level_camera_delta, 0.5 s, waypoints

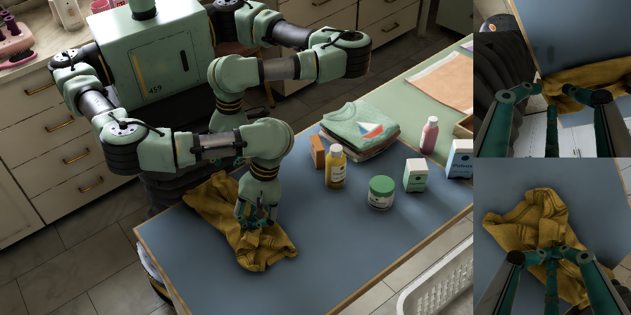R -71 841 641, -26 96 -13, -81 -14 57, 0, tips 0 -8 144, 7 1 143, -9 4 144. L -121 804 820, -14 99 -9, 75 5 -66, 37, tips 0 27 146, 23 -13 147, -23 -13 146. Base. Camera 1704, -9 70 71, 99 12 0

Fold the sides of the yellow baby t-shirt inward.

R488501496502500497509t500515491i480491486m522489485 L500500500500500500501t500500500i500500500m500500500 B500500500
